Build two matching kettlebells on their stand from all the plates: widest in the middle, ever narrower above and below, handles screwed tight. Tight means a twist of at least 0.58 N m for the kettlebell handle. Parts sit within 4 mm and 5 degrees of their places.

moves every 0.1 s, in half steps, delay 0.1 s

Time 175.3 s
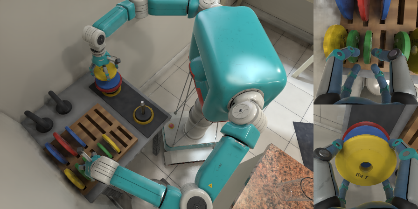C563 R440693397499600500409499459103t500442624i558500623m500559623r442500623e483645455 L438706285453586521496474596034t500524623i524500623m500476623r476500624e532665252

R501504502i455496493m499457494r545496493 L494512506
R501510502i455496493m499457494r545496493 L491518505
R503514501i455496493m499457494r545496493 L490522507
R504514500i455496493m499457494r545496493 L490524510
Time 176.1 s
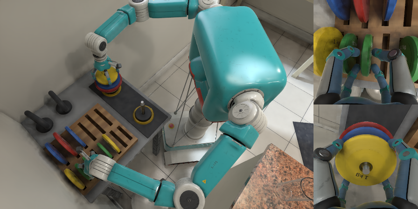C563 R440702398499600500409500459103t500442624i558500623m500559623r442500623e484649455 L434715288453586520495474597034t500524623i524500623m500476623r476500624e529669256

R503508501500500500500i455496493m499457494r545496493 L503498501
R502504499i455496493m499457495r545496493
R502498499i455496493m499457495r545496493
Ri455496493m499457495r545496493
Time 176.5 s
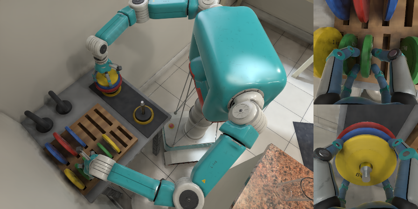C563 R440705398500600500409500459103t500442624i558500623m500559623r442500623e484651455 L434715288452586520495475597034t500524623i524500623m500476623r476500624e529670256

Ri455496493m499457495r545496493
Ri455496493m499457495r545496493
Ri455496493m499457495r545496493
Ri455496493m499457495r545496493
Ri455496493m499457495r545496493
R504490498i455496493m499457495r545496493
Ri455496493m499457495r545496493
Ri455495493m499457495r545496493
Ri455495493m499457495r545495493
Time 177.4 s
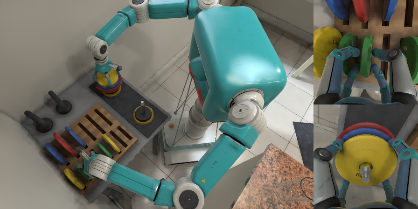C563 R440705397500600500409500459103t500442624i558500623m500559624r442500623e484651455 L434715288452586520495475597034t500524623i524500623m500476623r476500624e529670256

Ri455495493m499458495r545495493
Rt500521499i465497497m499467498r535497497 Lt500495500i496500500m500504500r505500500
Rt500507501i488499501m500489501r512499501 Li495500500m500505500r506500500
Rt500499500i501500500m500501500r499500500 Lt500494500i495500500m500505500r506500500
Rt500497500i504500500m500504500r496500500 Lt500494500i495500500m500505500r506500500
R503492501t500496500i505500500m500505500r496500500 Lt500494500i495500500m500505500r507500500
Rt500496500i505500500m500505500r496500500 Lt500498499i498500499m500502499r503500498
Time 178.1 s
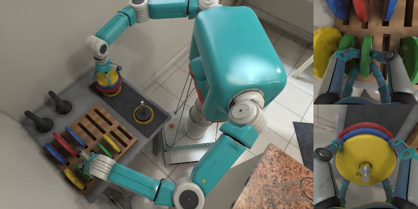C563 R440705397499600500409500459106t500441624i560500624m500560624r440500623e484650455 L434715288452586520495475597024t500518624i519500624m500480623r481500624e529670256

Rt500491500i509500500m500509500r491500500 Lt500490494i484500492m500516492r516500491
Rt500492500m500506500 Lt500481488i472500482m500528482r528500481
L502496499t500476483i466500474m500534474r534500474
Rm500501500 Lt500477485i467500476m500533476
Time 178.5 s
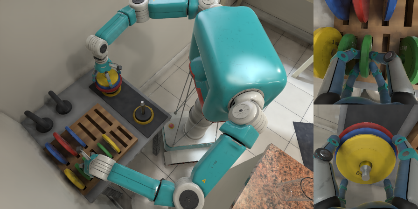C563 R440704397499600500409500459124t500432624i569500624m500569624r431500623e484650455 L434715288453586520495474597019t500515623i517500623m500483623r483500623e529670256

hold
Li468500477r534500474
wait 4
R500500500
hold
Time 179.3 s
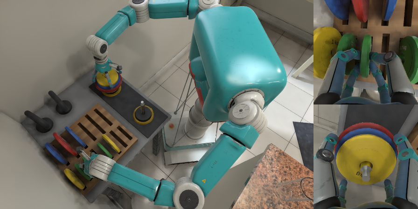C563 R440704397500600500409500459126t500430624i570500624m500570624r430500623e484650455 L434715288453586521495474596018t500514622i516500622m500483622r484500623e528670257

hold
hold
R502488499 L502488499
R502476499 L502480499
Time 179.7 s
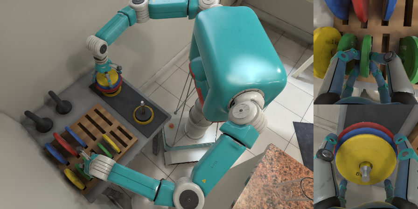C563 R440705397500600500409500459126t500430624i570500624m500570624r430500623e484651455 L434715288453586521495474597018t500514622i516500622m500483622r484500623e528670257

R503454501 L500470500
R504438500 L500464500
R507432492496498505500 L500462500
R510436481490498510500t500503500i497500500m500497500r504500500 L502460499
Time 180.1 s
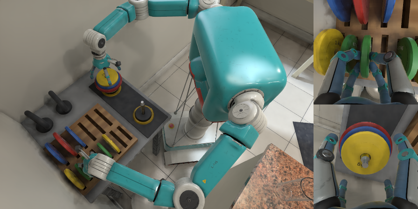C563 R440695397499600500409499459126t500430624i570500624m500570624r430500623e483647455 L434711288453586520495475597018t500514622i516500622m500484622r484500623e528668256

R514456475483500516500t500509500i496500500m500491500 L502458499
R516476471479500520500t500504499m500496499r504500499 L502456499
R518486470477498524500t500502499i497500499m500497499r504500499 L504450503
R519488467475498525500t500501499i497500499m500498499r504500499e505508534 L504438503
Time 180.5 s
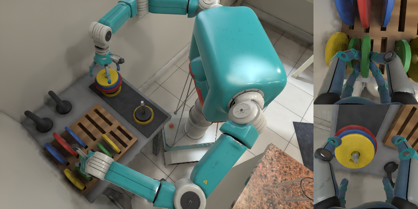C563 R442687391486598487410482459114t500436624i566500624m500564623r435500623e484644460 L434704288453586520495475597017t500515622i516500622m500484622r484500623e528665255

R520488465475498525500t500502500i496500500m500497500r504500500 L503432501
R520488465477498524500t500501500i499500500 L504432500t500479486i469499478r534499473
R518488466476498522500t500505501i490500501m500490501r510500501 L505432504
R518490466476498522500t500501500i498500500m500499500r501500500 L508436511
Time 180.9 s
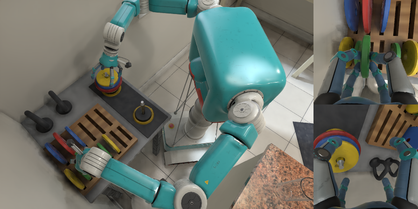C563 R445685383469590469416459464110t500438623i562500623m500561623r439500623e485647466 L434691288453586520495475597017t500515622i516500622m500484622r484500623e527660254

R520490465477498524500t500504501i493500501m500494501r506500501 L514442526
R519488463477498524500t500499500i503500500m500504500r496500500 L521448543
R520490465477498524500 L527458556
R520490465475498525500t500498499i504500499 L530466564
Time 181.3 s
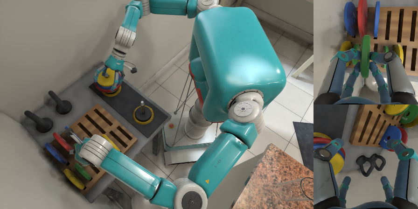C563 R448683374455577454426440472104t500440624i558500624m500558624r442500624e486652469 L437680295453586520495475597017t500515622i516500622m500484622r484500623e525655254

R519490463475498525500 L530470565e489502513
R519490463477498524500 L531470567
R520490465477498524500 L532472564
R520490465476498522500 L530472565
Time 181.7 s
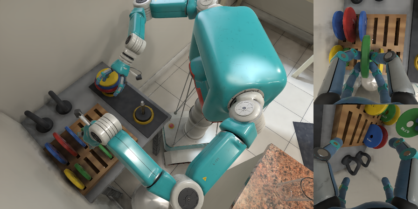C563 R452681366444558441438423483108t500439623i561500623m500560624r440500623e487659469 L443675309453586520495475597017t500515622i516500622m500484622r484500623e523654256

R517488464474498523500 L530470564
R519490463475498525500 L530470565
R519490463477498524500 L530472561
R519490463477498524500 L527474554
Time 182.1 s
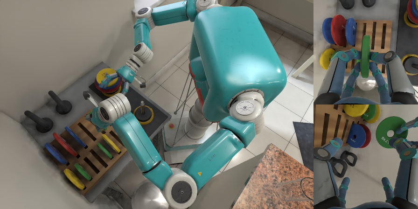C563 R455679357437535431453412498108t500439623i561500623m500560624r440500623e490672466 L449671323453586520495475597017t500515622i516500622m500484622r484500623e518652261

R517490464477500524500e526560472 L520480537
R517492464477500524500 L513484525
R515492469480498522500 L507488510
R512492476483498518500
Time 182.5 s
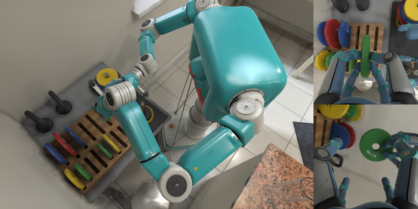C563 R459677349434512426468406514108t500439623i561500623m500560624r440500623e496685459 L452668330453586520495475597017t500515622i516500622m500484622r484500623e515650265

R508492482489500513500
R508496489493500508500 Lt500479487i469499478m499531477r534499472
R504496495
hold
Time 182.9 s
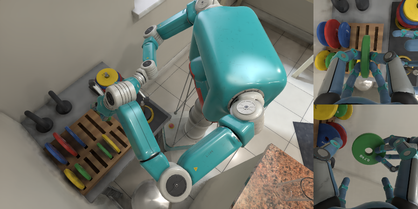C563 R460677346434501425476405521108t500439623i561500623m500560624r440500623e501692456 L452668330453586520495475597017t500515622i516500622m500484622r484500623e515650265

hold
hold
R498496496496498500500
R492496489494496501500
R482496480490496503500
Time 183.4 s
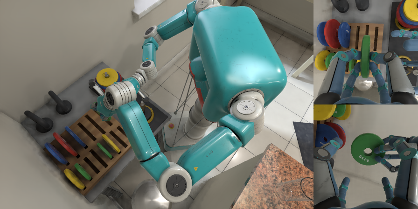C563 R459676345434499425476406522108t500439623i561500623m500560624r440500623e501692455 L452668330453586520495475597017t500515622i516500622m500484622r484500623e515650265

R477494474488494502500e506508477
R479496473490496503500
R480494475496498502500
R480496475
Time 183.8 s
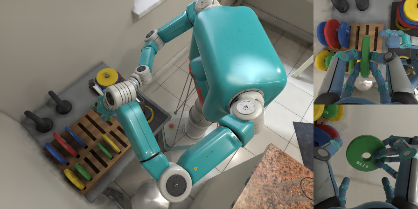C563 R454676339437493423477407528108t500439623i561500623m500560624r440500623e502694450 L452668330453586520495475597017t500515622i516500622m500484622r484500623e515650265

R480494475
R485494476
R489494483
hold
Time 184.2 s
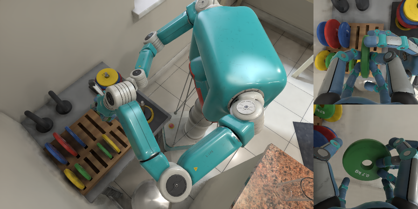C563 R450676334437493423476407528108t500439623i561500623m500560624r440500623e501692444 L452668330453586520495475597017t500515622i516500622m500484622r484500623e515650265

hold
R503496501
hold
Li469499478m499531477r535499471
Li469499478m499531477r535499471
Rt500507500i496500500m500497500r503500500 Li469499478m499531477r535499471
Rt500508500i495500500m500496500r504500500 Li469499478m499531477r535499472
Rt500506500i495500500r504500500 Li469499478m499531477r535499472
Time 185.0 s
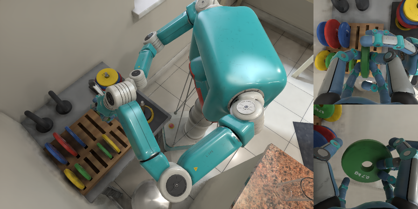C563 R449675333437493423476407528106t500440623i560500623m500560624r440500623e501692443 L452668330453586520495475597017t500515622i516500622m500484622r484500623e515650265

Rt500502500i495500500m500496500r504500500 Li469499478m499531477r535499471
Ri495500500m500496500r504500500 Li469499478m499531477r535499471
Ri495500500m500496500r504500500 Li469499478m499531477r535499471
Rt500502500i499500500m500496500r504500500 Li469499478m499531477r535499471
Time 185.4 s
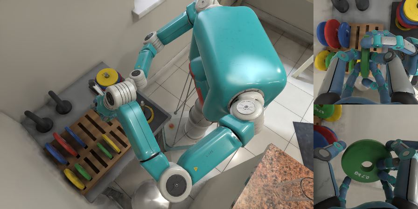C563 R449675333437493423476407528095t500446623i554500623m500555624r446500623e501692443 L452668330453586520495475597017t500515622i516500622m500484622r484500623e515650265

Rt500503500m500496500r505500500 Li469499478m499531477r535499471
Rt500503500m500496500r505500500 Li469499478m499531477r535499471
Rt500503500m500501500r505500500 Li469499478m499531477r535499471
Rt500498500r505500500 Li469499478m498531477r535499471
Rt500504501i490500501m500491500r508500500 Li469499478m498531477r535499471
Rt500516499i473500498m500474497r524500496 Li469499478m498531477r535499471
Rt500527496i459500492m500460491r538500490 Li469499478m498531477r535499471
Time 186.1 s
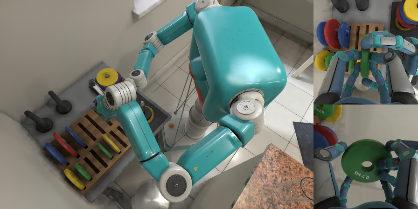C563 R449675333437493423476407528090t500448623i554500623m500552623r452500623e501692443 L452668330453586520495475597017t500515622i516500622m500484622r484500623e515650265

Rt500528494i457500489m500458489r541500487 Li469499478m498531477r535499471
Rm500459489 L503496501t500484491i476499485m499525484r528499480
Lt500494497i491500496m499509496r511500495
Lt500501500i501500500m500499500r499500500
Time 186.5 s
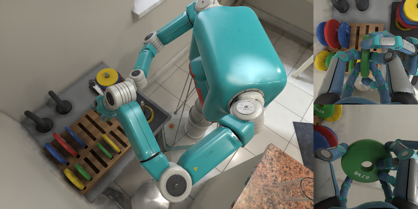C563 R449676333437493423476407528086t500451623i552500623m500550623r453500623e501692443 L452668331453586520495474597018t500515622i516500622m500484622r484500623e515650265

Lt500502500i502500500m500498500r498500500
Lt500502500i502500500m500498500r497500500
hold
R504492498498500501500 Lt500500499
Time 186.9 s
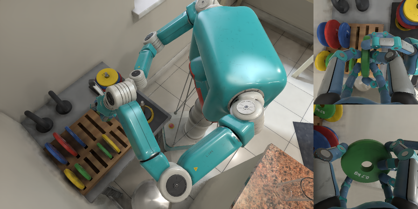C563 R449676333437493423476407528086t500450623i552500623m500550623r453500623e501692443 L452668331452585520495474597024t500518623i519500623m500480623r481500624e515650265

hold
R503492501 L504496500
L506490499
L512482496
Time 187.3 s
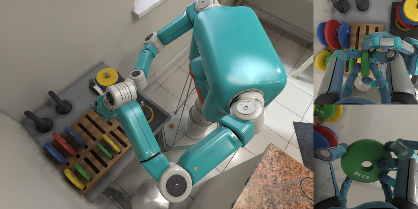C563 R449676333437493423476407528086t500450623i552500623m500550623r453500623e501692443 L452668330452586520495474597025t500518622i519500623m500480623r480500623e515650265

L517474493
L519466492m500501500
L520462491i499500499
L522460490t500505501i503500500m500497500r496500500
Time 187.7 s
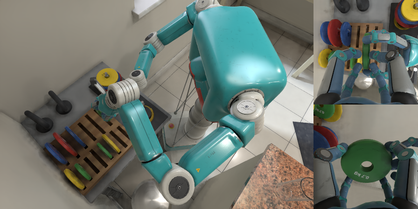C563 R449676333437493423476407528086t500450623i552500623m500550623r453500623e501692443 L455662329452586520495474597024t500518622i519500622m500481623r480500623e516648263

L524456489i504500501m500496500
L524454489t500505501i505500501m500496500r496500500
R502494504502500499500 L520462491
R500494509506500494500 L515476494
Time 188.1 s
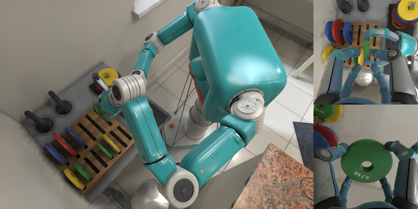C563 R449676333437493423476407528086t500450623i552500623m500550623r453500623e501692443 L459653327452585520495474597033t500523623i523500623m500477623r477500623e517643262

R499494519510500490500e469462528 L509488500
R499494528514502488500
R497494536518502483500 L503496501
R497496540523502479500
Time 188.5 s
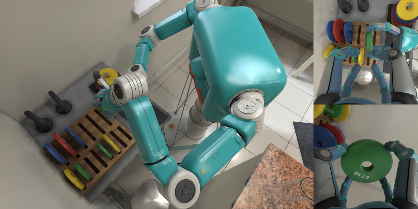C563 R448676338436505423469407520086t500450623i552500623m500550623r453500623e496685448 L461652326452586520495474597034t500524623i524500623m500477623r476500623e517641261

R496496543524502478500
R495496541524500478500e470420537
R495498541524500478500 L499502494
R493496542524502478500 L496510484
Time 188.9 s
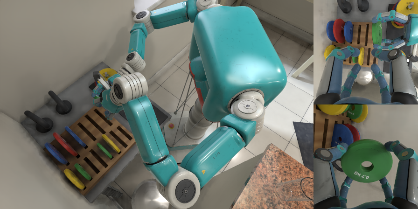C563 R447677347439530427453412503086t500450623i552500623m500550623r453500623e489670456 L460652326452586520495474597034t500524623i524500623m500477623r476500623e517641261

R496498543524502478500 L489520472
R496496543525502480500 L483528459499500503500
R495500541525502480500m499460489 L482536449
R493498542523502479500m499460489 L480540445498498501500
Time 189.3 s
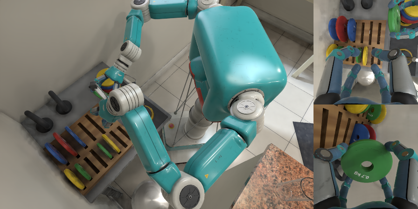C563 R445679357445553436440421488086t500450623i552500623m500550623r453500623e485656462 L457657319452585520496475597034t500524623i524500623m500477623r476500623e521644258

R495500541523502479500m499460489e496446514 L479540443498498501500
R494500544524502478500m499460489 L477540444
R495500546524502478500m499460489 L479540443499500503500
R495498546524502478500m498460489 L479538443497498504500
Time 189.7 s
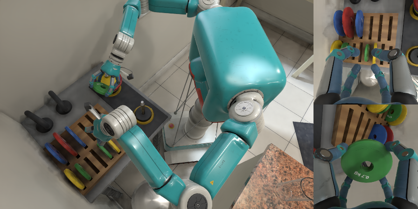C563 R444681366454572448427436475086t500450623i552500623m500550623r453500623e484645464 L452667306451585519495476597034t500524623i524500623m500477623r476500623e526649252

R496502548524502478500m498460489 L480540445
R496504548523502479500m498460489 L478542446
R496506548524502478500m498460489 L477542444499500503500
R495504546524502478500m498460489 L477540444
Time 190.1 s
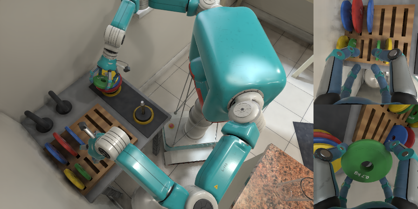C563 R443683377467587463418454466086t500450623i552500623m500550623r453500623e484639464 L447677294450585518494477597034t500524623i524500623m500477623r476500623e531653249

R497504545524502478500m498460489 L479540443498498501500
R497506545524502478500m498460489 L478540446498498501500
R495506546524502481500m498460489 L476544451497498504500
R495506546524502481500m498460489 L477548458
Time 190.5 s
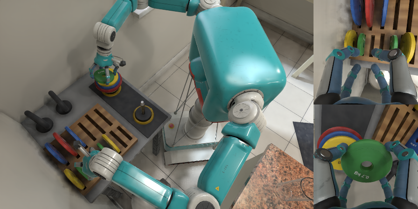C563 R441686387482596480411476461086t500451623i552500623m500550623r453500623e484637462 L441686282449584516494478597034t500524623i524500623m500477623r476500623e534657248

R496504543523500479500m498460489 L476548472
R496504539521500480500m498460489e499490478 L475550484
R497506529516502487500m498460489 L478550496e485528519
R500510518508502494500m498460489 L480546506
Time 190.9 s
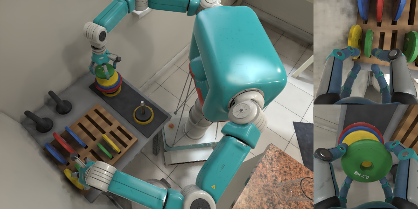C563 R440689396497600496409495459085t500451623i552500623m500550623r453500623e484636458 L435698276448584516494478597034t500524623i524500623m500477623r476500623e533661250

R503516510505500497500m498460489 L486538508
R500508504m498460489 L489516506
R504504500m498460489 L499508503
Rm498460489
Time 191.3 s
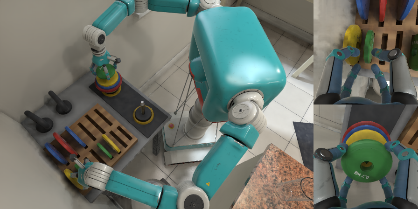C563 R440693398499600500409499459085t500451623i552500623m500550623r453500623e483638457 L432705278448584516494478597034t500524623i524500623m500477623r476500623e530666253

Rm498460489
Rm498460489
Rm498460489
Rm498460489
R503490501m497460489
R503488501m497460489
Rm497460489
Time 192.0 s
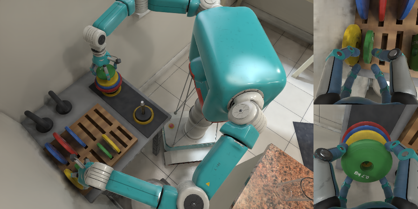C563 R440693398499600500409499459085t500451623i552500623m500550623r453500623e483638457 L432706278448584515494478597034t500524623i524500623m500477623r476500623e530666253

Rm497460489
Rm497460489
Rm497460489
Rm497460489 L500498500
R502496499m497460489 L496504502
R500504500m497460489 L493512504
R500512500499500498500m497460489 L489516506499500498500
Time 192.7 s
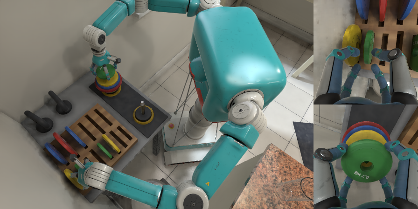C563 R440693398498600500409498459085t500451623i552500623m500550623r453500623e483638457 L432706278448584516494478597034t500524623i524500623m500477623r476500623e530667254

R503514501m497460489 L488520507
R504516500m497460489e500504500 L489522508
R504516498m497460489 L490524507
R502512499m497460489 L491520509
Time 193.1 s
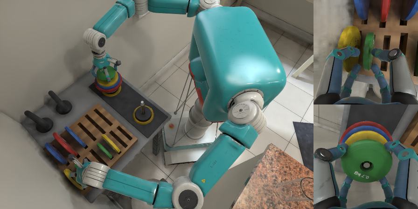C563 R440698398499600499409499459085t500451623i552500623m500550623r453500623e483640457 L429711279449585515493479597034t500524623i524500623m500477623r476500623e527668257

R503510501m497460489 L494514506
R503506501m497460489 L499504503
R503502501m497460489
Rm497460489
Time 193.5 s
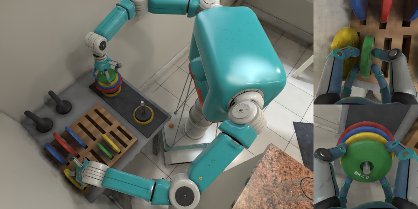C563 R440702398499600499409499459085t500451623i552500623m500550623r453500623e483642456 L427715280449585515493479597034t500524623i524500623m500477623r476500623e525670259

Rm497460489
Rm497459489
Rm497459489
Rm496460489
Rm496459489
R503496501m496459489
R503498501m496459489 L500498500
Rm496460489
Rm496459489
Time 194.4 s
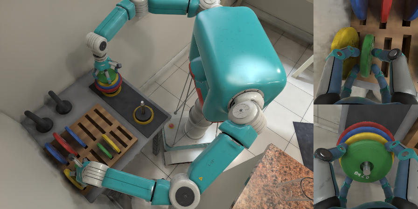C563 R440702398499600499409499459085t500451623i552500623m500550623r453500623e483642456 L427715280449585515493479597034t500524623i524500623m500477623r476500623e525670259

Rm496459489
Rt500523497i464500493m497465492r535500491 Lt500498500i498500500m500501501r503500500
Rt500510499i484500499m498485499r515500498 Lt500495500i495500500m500504501r506500500
Rt500499500i501500500m500501500r499500500 Lt500495500
Rt500498500i502500500m500502500r498500500 Lt500495500i495500500m500506500r506500500
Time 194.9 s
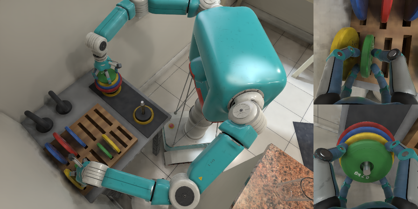C563 R440702398499600499409499459085t500451623i552500623m500550623r453500623e483642456 L427715280449585515493479597031t500522623i523500623m500477623r478500623e525670259

Rt500496500i504500500m500504500r496500500 Lt500495500i495500500m500506500r506500500
Rt500495500i505500500m500504500r496500500 L502496499t500499500i495500500m500504499r501500499
Rt500490500i510500500m500510500r488500500 Lt500492496i489500495m500513494r512500494
Ri507500500m500508500 Lt500483490i476500485m500525484r525500484
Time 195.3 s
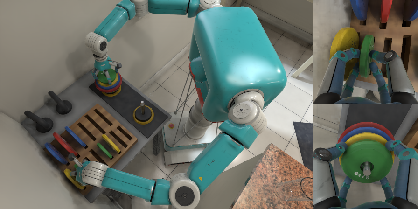C563 R440702398499600499409499459092t500447623i555500623m500553623r450500623e483642456 L427715280449585515493479597024t500518624i519500624m500481624r481500624e525670259

Ri503500500 Lt500475484i467500475m500534474r535500474
Lt500477485m500533475r535500474
Lm500532477r535500474
Li470500478
